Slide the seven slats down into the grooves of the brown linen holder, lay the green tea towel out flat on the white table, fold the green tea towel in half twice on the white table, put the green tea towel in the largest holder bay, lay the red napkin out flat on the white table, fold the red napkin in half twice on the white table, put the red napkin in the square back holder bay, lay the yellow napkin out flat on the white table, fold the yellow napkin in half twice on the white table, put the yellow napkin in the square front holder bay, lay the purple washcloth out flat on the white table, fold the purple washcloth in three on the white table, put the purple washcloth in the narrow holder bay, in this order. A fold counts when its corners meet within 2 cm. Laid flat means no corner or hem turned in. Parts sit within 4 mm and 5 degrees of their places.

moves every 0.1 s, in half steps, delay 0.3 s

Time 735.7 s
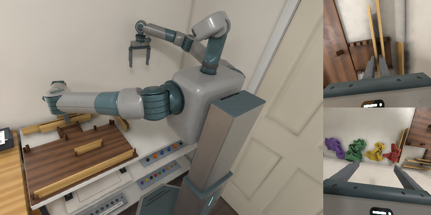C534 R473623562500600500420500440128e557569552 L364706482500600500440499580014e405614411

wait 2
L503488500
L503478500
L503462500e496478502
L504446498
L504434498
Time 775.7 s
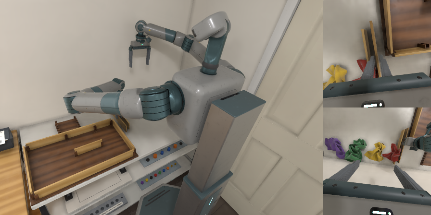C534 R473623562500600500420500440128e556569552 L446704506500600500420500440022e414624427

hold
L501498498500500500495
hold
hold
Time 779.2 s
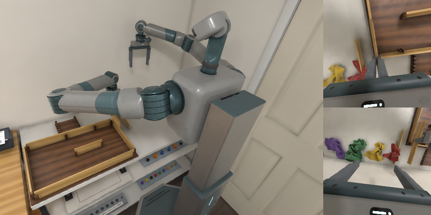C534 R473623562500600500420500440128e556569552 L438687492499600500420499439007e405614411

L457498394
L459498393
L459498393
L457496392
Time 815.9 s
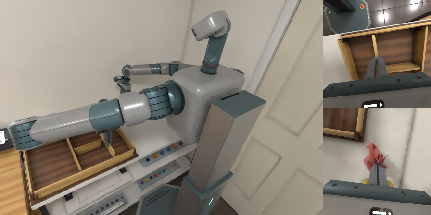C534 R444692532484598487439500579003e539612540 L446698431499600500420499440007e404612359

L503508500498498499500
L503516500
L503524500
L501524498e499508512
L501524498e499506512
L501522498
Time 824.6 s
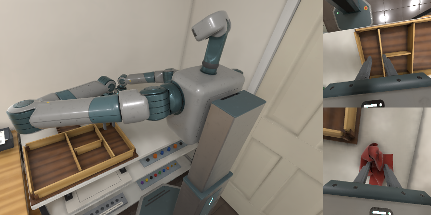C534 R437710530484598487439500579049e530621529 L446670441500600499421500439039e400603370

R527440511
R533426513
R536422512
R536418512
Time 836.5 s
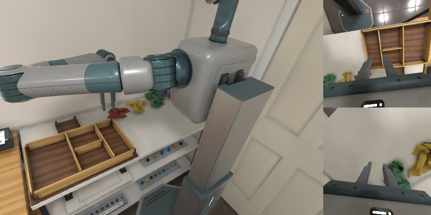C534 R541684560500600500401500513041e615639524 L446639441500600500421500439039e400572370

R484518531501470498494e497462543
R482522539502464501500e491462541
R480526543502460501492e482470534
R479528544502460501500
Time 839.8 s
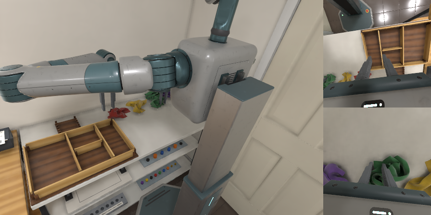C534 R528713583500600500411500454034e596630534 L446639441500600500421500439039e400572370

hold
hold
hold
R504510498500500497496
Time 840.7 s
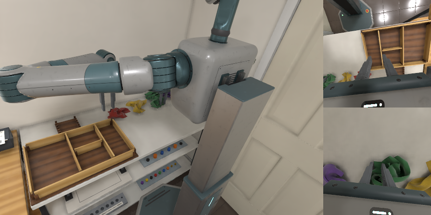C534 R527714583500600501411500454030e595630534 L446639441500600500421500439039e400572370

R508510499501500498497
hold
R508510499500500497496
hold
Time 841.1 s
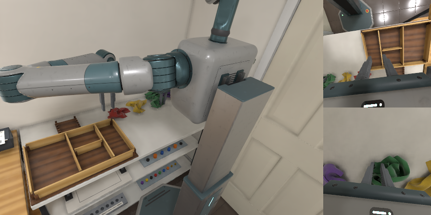C534 R527714582499600501412500453023e595631534 L446639441500600500421500439039e400572370

R508510499500502497495
hold
R508510499500500497495
hold
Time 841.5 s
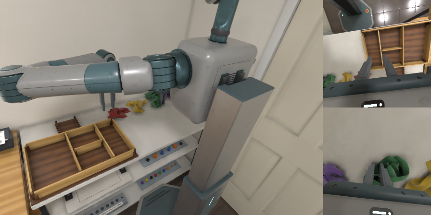C534 R527714582499600501412500453018e595631534 L446639441500600500421500439039e400572370

R507510498498500499497
hold
hold
hold
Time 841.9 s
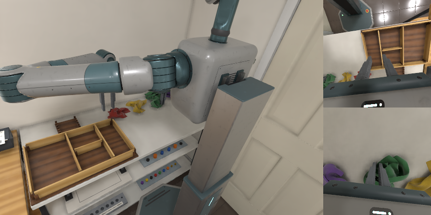C534 R527714583500600501411500453010e595631534 L446639441500600500421500439039e400572370

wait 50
R507508498
R507504498
R506496495
R506488495
R506480495
R508472493500500500495
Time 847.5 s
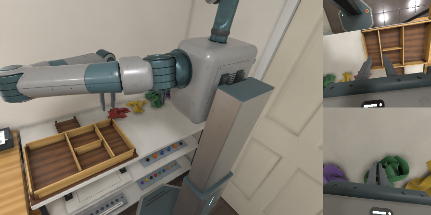C534 R527714583500600501411500454006e595631534 L446639441500600500421500439039e400572370

R511466488
R513462483
R521458476
R527454471
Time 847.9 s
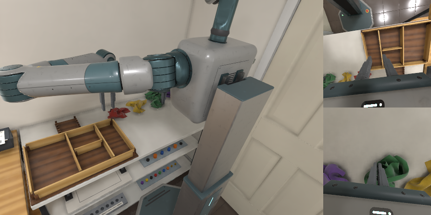C534 R528712582500600501411500454003e597630534 L446639441500600500421500439039e400572370

R532450464
R534450463e548492504
R534448463
R536450462
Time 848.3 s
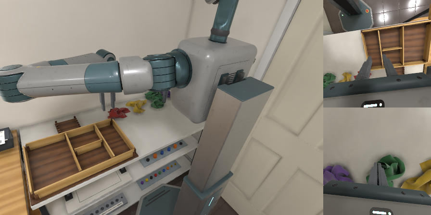C534 R531705579500600501411501454002e603630534 L446639441500600500421500439039e400572370

R535450461498500499500
R535450461
R535450461
R535450461
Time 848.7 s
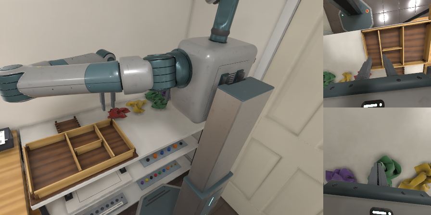C534 R536697573500600501411501454002e613629534 L446639441500600500421500439039e400572370

R531452463
R528456466
R525464471
R519474479
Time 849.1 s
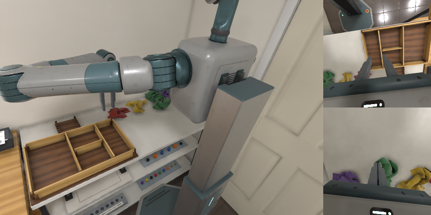C534 R542688566500600501411501454002e620628534 L446639441500600500421500439039e400572370

R511484486
hold
hold
hold
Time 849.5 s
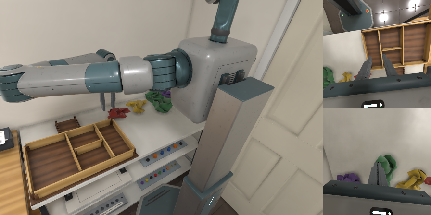C534 R546682562500600501411501454002e625627534 L446639441500600500421500439039e400572370

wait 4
R500498500
R496496502503498502500
R489492504508494506500
R480486507516490512500
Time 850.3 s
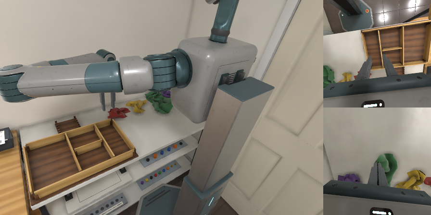C534 R547681561500600501411501454002e626627534 L446639441500600500421500439039e400572370

R469482511521486516500
R460478512525482519500
R453476515529480522500
R453474515530478523500
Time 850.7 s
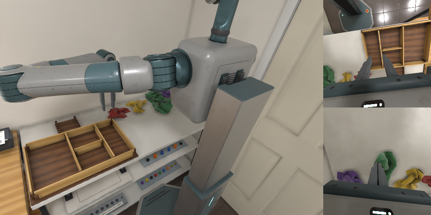C534 R544680562496600506413500451002e626626534 L446639441500600500421500439039e400572370

R452474516532478524500
R452472516531478526500
R452472516529480525500
R455472516530480523500
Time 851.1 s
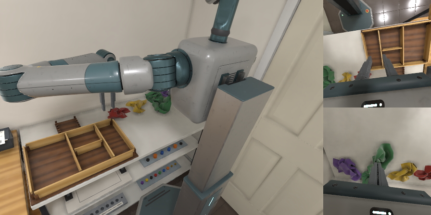C534 R536676565483596521420498441002e629627533 L446639441500600500421500439039e400572370

R457472513529480522500
R466478509524484518500
R476484505517488513500
R486490502
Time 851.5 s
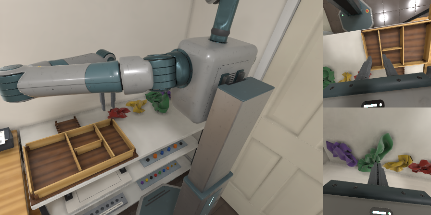C534 R529672567469589532426498432002e632627531 L446639441500600500421500439039e400572370

hold
hold
hold
hold
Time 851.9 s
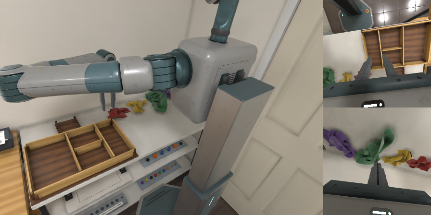C534 R524669569458582539432501427002e635628529 L446639441500600500421500439039e400572370

hold
Re495510494
Re487532475
Re475552453
Re466566439
Re458570433
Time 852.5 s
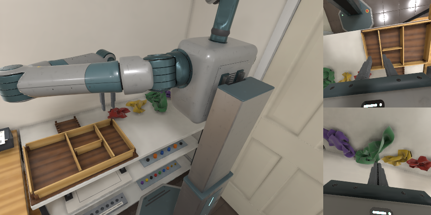C534 R524669569458582539432500427002e634628529 L446639441500600500421500439039e400572370

Re452570431
Re446566429
Re439562428
Re433558426
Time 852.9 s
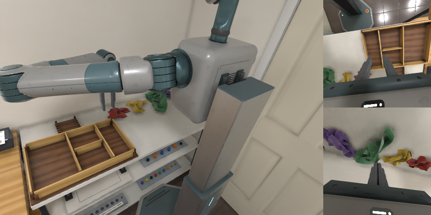C534 R524669569458582539432500426002e630638520 L446639441500600500421500439039e400572370

Re427554427
Re422548428
Re416544428
Re412538430
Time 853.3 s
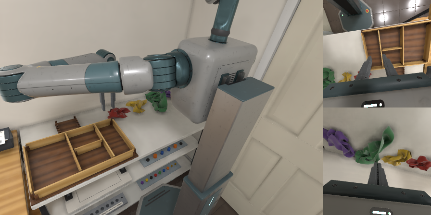C534 R524669569458582539432500426002e621648508 L446639441500600500421500439039e400572370

Re409530431
Re409524435
Re430514454
hold
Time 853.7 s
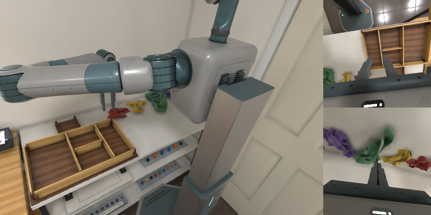C534 R524669569458582539432500426002e609656495 L446639441500600500421500439039e400572370

hold
hold
hold
R502488497502498504500
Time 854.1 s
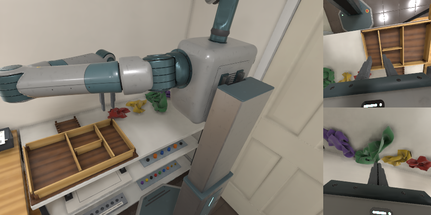C534 R524670569458582539432500426002e597659486 L446639441500600500421500439039e400572370

R503476492504494508500
R505456486506488515500
R507438480508484519500
R509426474510482523500
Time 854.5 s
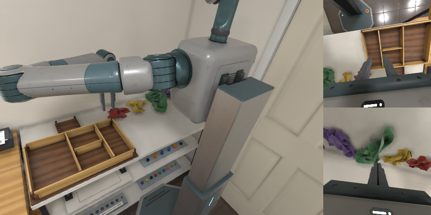C534 R524669569457581539432500426002e597659486 L446639441500600500421500439039e400572370

R509418472512480524500
R509412472512480527500e531500496
R509410472512478527500e528500499
R510410470512478527500
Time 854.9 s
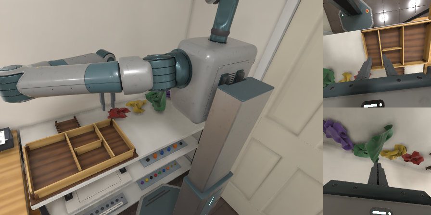C534 R525659565446574539439497421002e601660485 L446639441500600500421500439039e400572370

R510410467512478527500
R510410467512478527500
R510412467512478527500
R510412467512478527500e522496504
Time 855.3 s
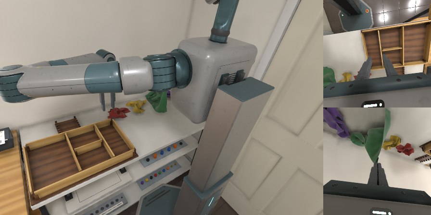C534 R526644561431562536450495414002e607660485 L446639441500600500421500439039e400572370

R510412467512480527500
R511410466514480528500
R511410466515480527500
R513410467514478528500e517494513
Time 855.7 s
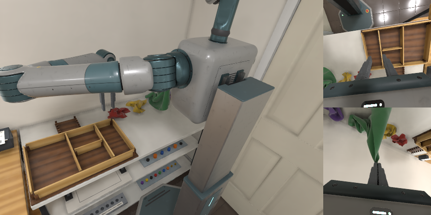C534 R527631556420550532460494408002e612659486 L446639441500600500421500439039e400572370

R513412467512478527500e511494516
R513414470512478527500e505494516
R513418470512480524500e504494518
R509432474510484520500
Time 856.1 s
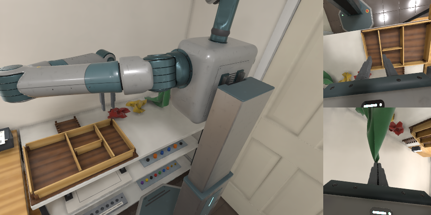C534 R529614550409533524474496404002e616658487 L446639441500600500421500439039e400572370

R507450480506488515500
R504470488
R505486494
hold
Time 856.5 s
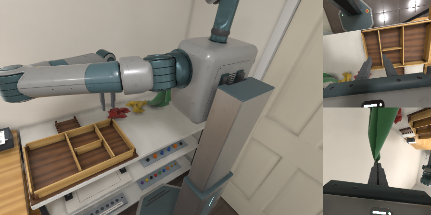C534 R530603546403521516483499401002e617657490 L446639441500600500421500439039e400572370

hold
hold
hold
hold
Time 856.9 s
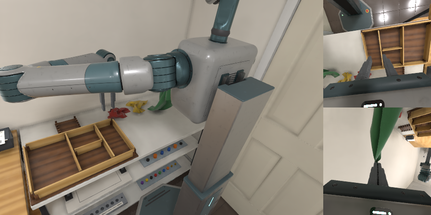C534 R530599544402517514486500401002e617657491 L446639441500600500421500439039e400572370

R501500498
hold
hold
hold
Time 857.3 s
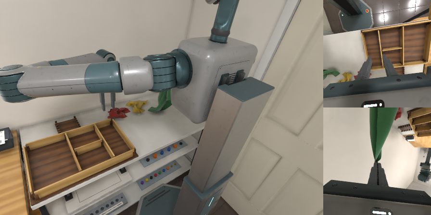C534 R530599544402517514486500401002e617657491 L446639441500600500421500439039e400572370

hold
hold
hold
hold
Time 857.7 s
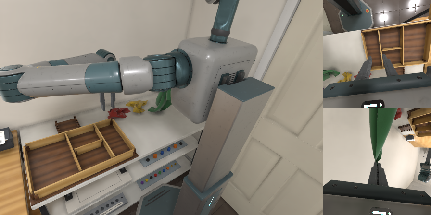C534 R530599544402517514486500401002e617657491 L446639441500600500421500439039e400572370

hold
hold
hold
hold
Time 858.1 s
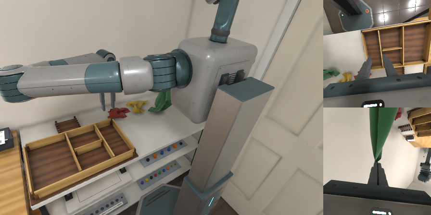C534 R530600544402517514486500401002e617657491 L446639441500600500421500439039e400572370

hold
hold
R503508500 L512502507500502500500
R504522501501502498500 L522508517500504500500
R507544500499504494500 L539518535500508500500
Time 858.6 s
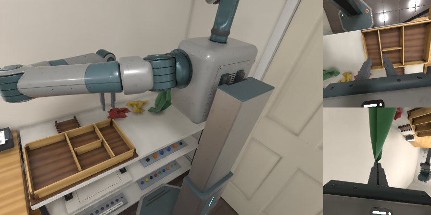C534 R530599544402517514486500401002e617657491 L446639441500600500421500439039e400572370

R510564500499506492500e507514448 L554526548500512500500
R510576500499506492500e506516439 L565532560500514500500
R512584501497506490500e507514435 L573534566500516500500
R512586501498506489500e509512439 L576536568500516500500
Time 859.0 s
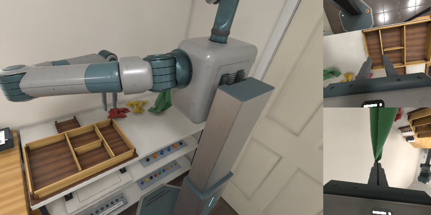C534 R530603544403518514485500401002e618658488 L449640444500600500419500441039e400574374

R512588501498506489500e509510439 L578536569500518500500
R512586501498508489500 L578538569500518500500
R515584504497508488500 L576536568502516501500
R522578507495510486500 L577538567502516501500
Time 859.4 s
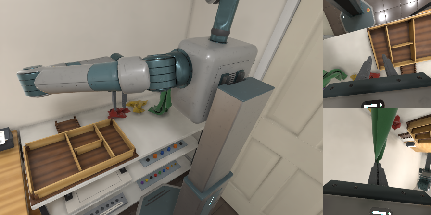C534 R532616545404523518482500402002e619660477 L460646455500600499414500448039e401581394

R532572511497510485500e514500468 L577536567503516500500
R539564515495510484500 L576536568501518498500
R545558520495512484500 L575536567501518498500e551528594
R549556522493512482500 L575538567500518500500e555526592
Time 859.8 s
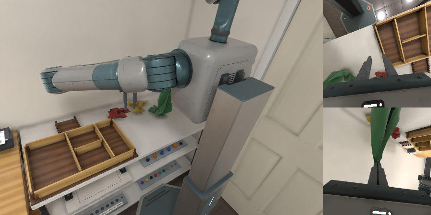C534 R534631546407530521478500403002e622661468 L473653467500600499410499457039e407589413

R550556523493514482500 L576536568502516501500
R550556523493512482500 L576536568502516501500
R551556522493512482500 L576536568503516500500
R553554520493512482500e515496494 L576536565501518498500
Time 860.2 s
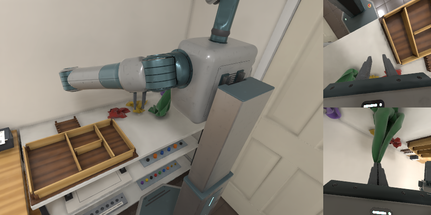C534 R541642549412539526471500404002e625661464 L485660478500600499406500466039e416594430

R553554520493514482500 L573536566501518498500
R551554519493514482500 L571534565503516500500
R548554519493514482500 L566532558503514500500
R547552518493512482500 L555526547502512501500
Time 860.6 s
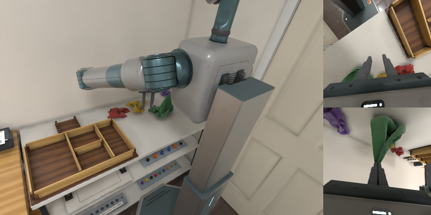C534 R549651553418549530465499406002e630660463 L498666490500600499403499476039e427599444

R544550518495512484500 L540518533500510500500
R536538512495510486500 L521508519
R527528508497508490500 L510502507
R515514504
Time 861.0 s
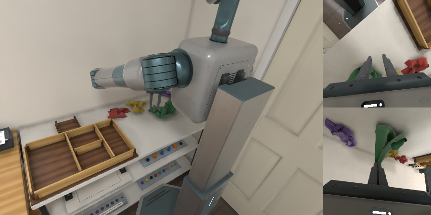C534 R558661557426558534458499409002e632659462 L509672501500600499401499484039e438602454

L500498497503500500500
hold
hold
R500498497
